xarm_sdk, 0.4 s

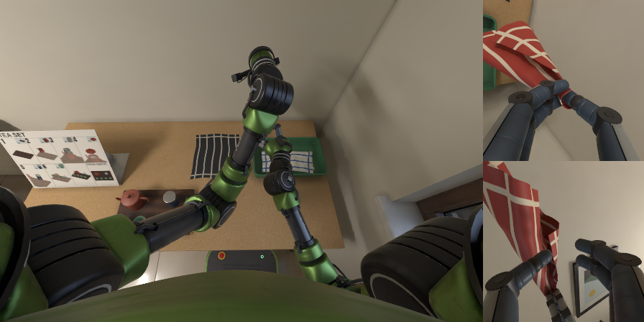R 553 -57 1110, 86 51 -2, -51 86 0, 30, tips 0 -24 146, 12 23 147, -12 23 146. L 638 -52 1272, 76 -7 -64, 64 28 72, 0, tips 0 3 144, 12 -2 145, -12 -3 148. Base. Camera 99 0 1655, 48 1 -88, 2 -100 0
right.set_servo_cartesian([553.3, -56.8, 1109.6, 176.6, 89.1, -152.8])
right.set_gripper_position(201)
right.move_thumb(0.0, -23.6, 145.6)
right.move_index(11.5, 23.2, 146.7)
right.move_middle(-11.5, 23.3, 146.4)
left.set_servo_cartesian([638.2, -51.8, 1271.7, 131.9, 15.3, 97.7])
left.set_gripper_position(0)
left.move_thumb(0.0, 3.2, 144.3)
left.move_index(11.5, -1.8, 145.4)
left.move_middle(-11.5, -3.4, 147.7)
base.move(0.0, 0.0, 0.0)

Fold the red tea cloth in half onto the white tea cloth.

right.set_servo_cartesian([577.6, -44.3, 1113.7, 173.1, 88.2, -156.2])
right.set_gripper_position(202)
right.move_index(11.5, 23.9, 146.8)
right.move_middle(-11.5, 23.6, 146.5)
left.set_servo_cartesian([638.0, -51.8, 1271.8, 131.9, 15.3, 97.8])
left.move_thumb(0.0, -24.8, 124.8)
left.move_index(11.5, 19.7, 132.3)
left.move_middle(-11.5, 23.1, 131.5)
base.move(-0.1, 0.2, 0.0)
